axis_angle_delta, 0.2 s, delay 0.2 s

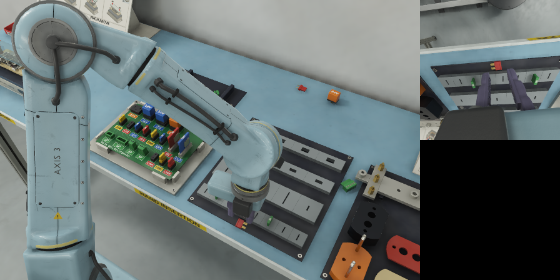R 365 -155 42, -6 -1 -100, -11 99 0, 28. Camera 12 -327 703, 55 39 -74, 53 -84 -5

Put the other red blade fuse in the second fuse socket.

position: -0.1 -0.2 -2.5; rotation: -0.10 -0.02 0.99 0.4
